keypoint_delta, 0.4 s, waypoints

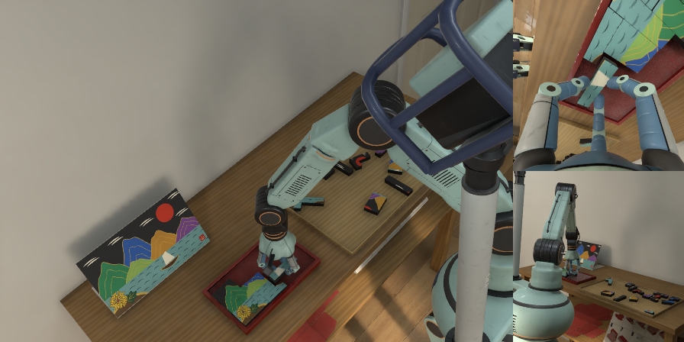R -89 1169 748, 0 100 0, -70 0 71, 27, tips 0 -23 147, 19 11 146, -16 10 147. Base. Camera 1221, -10 73 68, 99 13 0

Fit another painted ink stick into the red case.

R499510500489499510509499490t500504499i499498499m502496499 B500500500
